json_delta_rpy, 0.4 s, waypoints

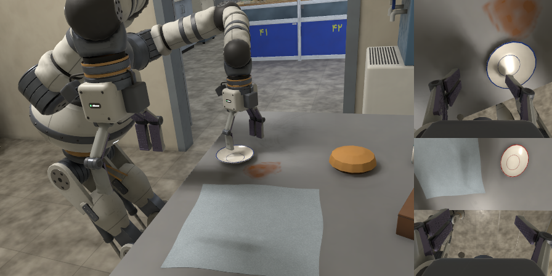R 392 -424 187, 0 0 -100, 0 -100 0, 120. L 430 18 30, 0 -2 -100, -47 -88 2, 90. Camera 705 -815 446, -38 83 -42, 92 36 -12

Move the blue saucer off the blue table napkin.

{"right": {"position": {"x": -0.2, "y": -0.1, "z": 0.0}}, "left": {"position": {"x": -6.0, "y": -43.5, "z": 22.2}, "rotation": {"roll": 0.4, "pitch": -0.4, "yaw": -5.3}, "grip": 1.00}}
